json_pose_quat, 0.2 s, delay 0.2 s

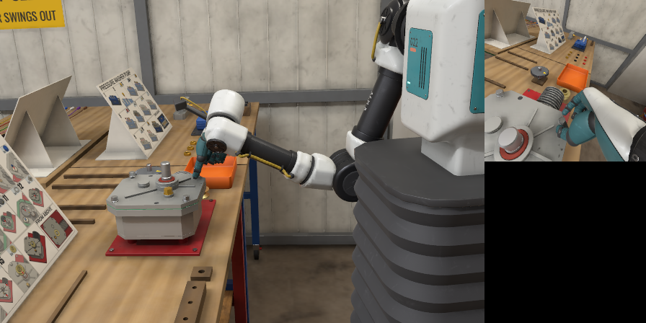R 450 -372 1018, 39 -7 -92, -17 -99 0, 12, tips 15 28 124, 15 66 125, 7 44 74, -10 40 66, -21 39 59. Base. Camera 446 815 1442, -9 -94 -32, -99 11 -4
{"arm": {"position": [0.450, -0.372, 1.018], "rotation": [0.017, 0.976, -0.082, 0.200], "gripper": 0.012, "thumb": [0.015, 0.028, 0.124], "index": [0.015, 0.066, 0.125], "middle": [0.007, 0.044, 0.074], "ring": [-0.010, 0.040, 0.066], "little": [-0.021, 0.039, 0.059]}, "base": [0.000, 0.000, 0.000]}

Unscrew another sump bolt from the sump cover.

{"arm": {"position": [0.450, -0.371, 1.019], "rotation": [0.015, 0.977, -0.074, 0.200], "gripper": 0.003, "thumb": [0.015, 0.033, 0.124], "index": [0.016, 0.058, 0.126], "middle": [0.006, 0.044, 0.074], "little": [-0.021, 0.039, 0.058]}}
